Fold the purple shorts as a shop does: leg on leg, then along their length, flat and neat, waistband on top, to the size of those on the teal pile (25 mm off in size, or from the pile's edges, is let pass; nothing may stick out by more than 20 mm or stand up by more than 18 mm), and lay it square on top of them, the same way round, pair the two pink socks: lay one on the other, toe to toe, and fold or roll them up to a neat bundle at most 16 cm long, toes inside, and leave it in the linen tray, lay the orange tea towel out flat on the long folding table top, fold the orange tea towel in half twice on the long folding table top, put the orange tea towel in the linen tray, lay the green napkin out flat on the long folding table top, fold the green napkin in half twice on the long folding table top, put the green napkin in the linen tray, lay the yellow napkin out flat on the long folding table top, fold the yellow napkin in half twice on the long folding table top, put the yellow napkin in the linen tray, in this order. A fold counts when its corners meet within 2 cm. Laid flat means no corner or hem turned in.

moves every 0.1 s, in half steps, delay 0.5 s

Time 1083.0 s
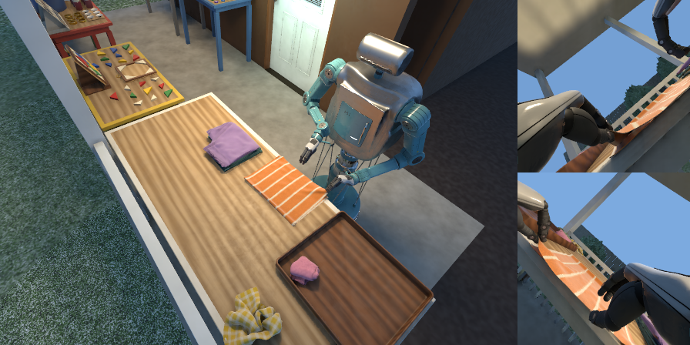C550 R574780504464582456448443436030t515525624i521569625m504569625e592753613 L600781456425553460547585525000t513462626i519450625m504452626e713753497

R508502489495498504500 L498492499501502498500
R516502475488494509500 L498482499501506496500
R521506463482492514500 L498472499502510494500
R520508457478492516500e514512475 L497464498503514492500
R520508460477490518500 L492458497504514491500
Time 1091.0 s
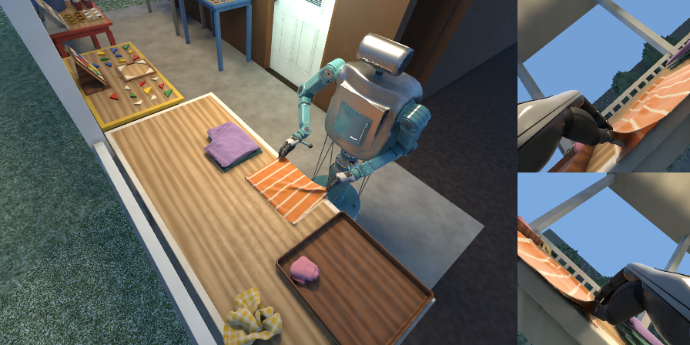C550 R543784517444562445457422455002t516535624i521553626m504552626e584746622 L599779456436570467561572533000t513462626i519450625m504452626e708752511

Rt502522491i498484494m501491496
R500494500501500498500t502523491i498484493
R498486496504500495500 L500500497
R496480495505500494500m501493496 L496498495498498499500
R495476494506500492500 L498498493
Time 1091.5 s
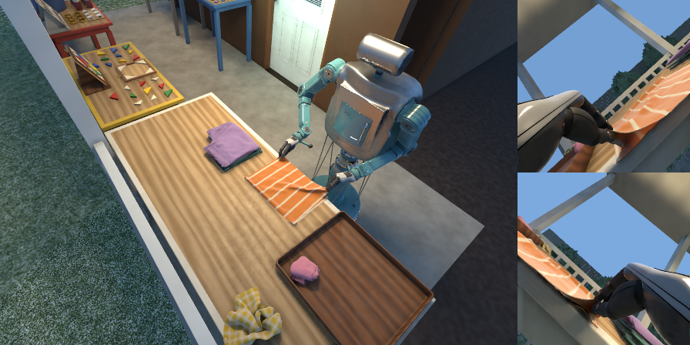C550 R543784517444562445457422455000t515537625i522550626m504548626e584746622 L599779456436570467561572533000t513462626i519450625m504452626e708752511

R495474494506500492500 L496498495
R495474494505498494500 L498498496
R498480496504498495500 L498498496
hold
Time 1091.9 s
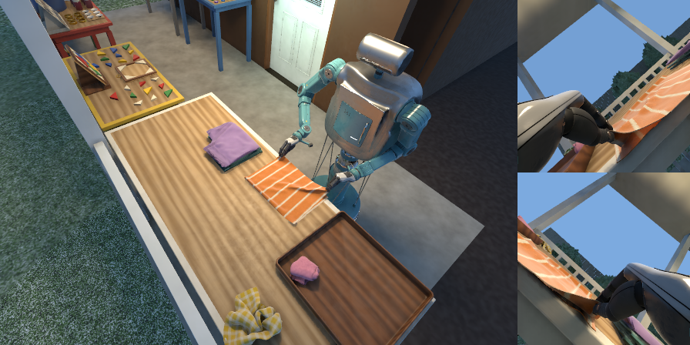C550 R543782517446565446455424454000t514537625i517549625m504547626e584745623 L599778455437570466561572533000t513462626i519450625m504452626e707752511

hold
hold
hold
R494486495 L493484492
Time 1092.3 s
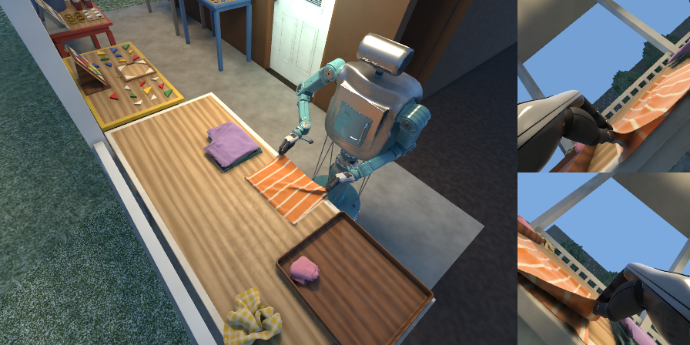C550 R542777516450569448451428451000t514537625i517549625m504547626e581744624 L599778454437570466561572533000t513462626i519450625m504452626e707752511

R488470489 L486468485
R480454483 L476452475500502500500e475514484
R476444479502502501500 L468442466
R472438477 L465436463e462522464
R471440476 L462436467e463520457
